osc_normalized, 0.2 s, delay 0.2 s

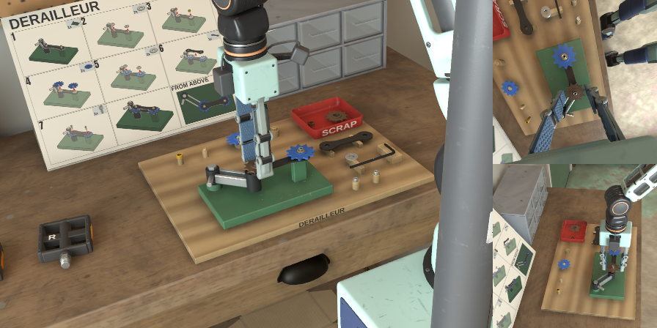R 439 117 980, 0 0 -100, -100 0 0, 48. Base. Camera -425 452 1555, 79 -29 -53, -40 -91 -9

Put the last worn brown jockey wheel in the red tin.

[0.000, 0.000, 0.029, 0.000, 0.000, 0.000, 0.43, 0.000, 0.000, 0.000]
